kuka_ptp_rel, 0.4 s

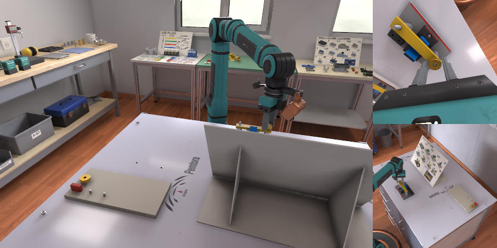R joints -32 -8 107 0 80 -30, 502 270 89, 0 0 -100, -88 47 0, 36. Base. Camera 1367 232 520, -84 -28 -47, -31 95 0

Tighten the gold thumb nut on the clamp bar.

PTP_REL {A1 -0.12, A2 -0.06, A3 0.07, A4 -0.16, A5 -0.06, A6 -24.78}
GRIP(18.8)
